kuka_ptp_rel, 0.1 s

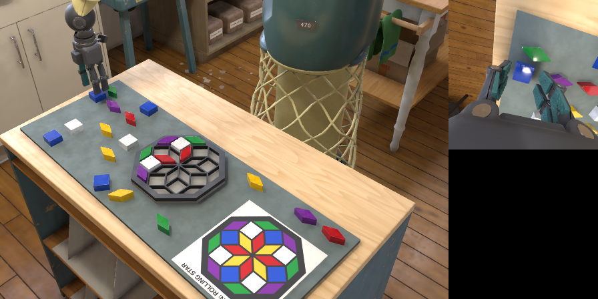R joints 145 19 -39 119 23 -25 -35, 488 -607 69, -1 1 -100, 48 88 0, 55. Torso joints 655. Base. Camera 1649 229 987, -71 -25 -66, -32 95 -1

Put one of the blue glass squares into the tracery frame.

PTP_REL {A1 -0.66, A2 0.53, A3 0.46, A4 -0.28, A5 0.07, A6 0.58, A7 0.03}
